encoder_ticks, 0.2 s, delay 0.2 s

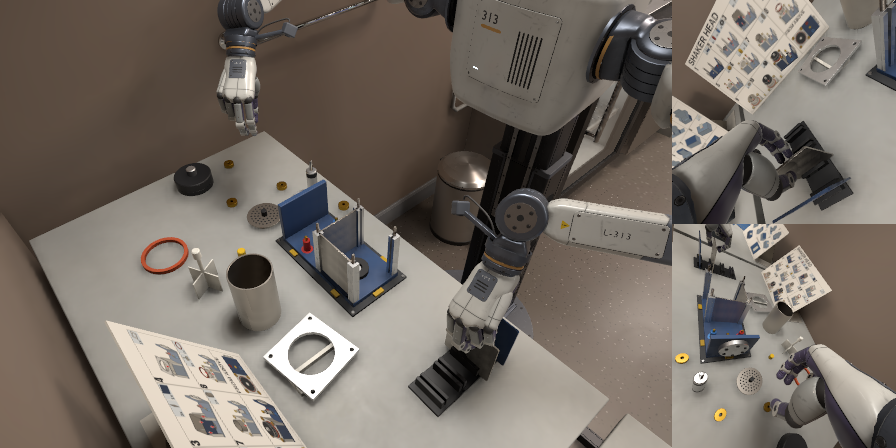R joints 8 91 -12 113 104 -51 -24, 459 -378 1098, 0 0 -100, 75 66 0, 28, tips 15 25 124, 23 69 125, 6 68 125, -10 41 66, -21 39 59. L joints 70 58 -90 125 39 -79 67, 473 231 986, -11 18 -98, -99 5 12, 18, tips 15 -31 124, 24 -63 125, 6 -63 125, -10 -40 66, -21 -39 59. Torso joints 809. Base. Camera 907 404 1678, -46 -53 -71, -73 68 -3
2144,3087,1910,3336,3231,1463,1774,28,15,25,124,23,69,125,6,68,125,-10,41,66,-21,39,59,2839,2705,1029,3467,2495,1150,2806,18,15,-31,124,24,-63,125,6,-63,125,-10,-40,66,-21,-39,59,809,0,0,2048

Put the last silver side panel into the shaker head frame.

2143,3088,1909,3335,3232,1464,1774,28,15,25,124,23,69,125,6,69,125,-10,40,66,-21,39,59,2839,2705,1030,3468,2495,1150,2806,7,15,-36,124,22,-58,124,5,-57,123,-10,-40,66,-21,-39,59,809,0,0,2048
